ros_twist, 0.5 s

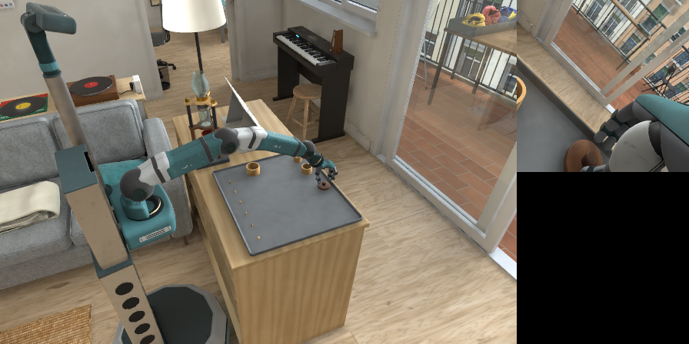R 829 -84 54, 0 0 -100, 99 -12 0, 33, tips 15 23 125, 21 71 126, 4 71 125. Base. Camera -37 -1041 1094, 38 69 -62, 86 -51 -4

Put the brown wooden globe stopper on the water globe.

twist: {linear: {x: 0.000, y: -0.002, z: -0.022}, angular: {x: 0.00, y: 0.00, z: 0.00}}
gripper: {position: 0.030}
thumb: {thumb_x: 0.000, thumb_y: 0.002, thumb_z: 0.000}
index: {index_x: 0.000, index_y: -0.003, index_z: 0.000}
middle: {middle_x: 0.000, middle_y: -0.004, middle_z: 0.000}
cmd_vel: {linear: {x: 0.000, y: 0.000}, angular: {z: 0.000}}
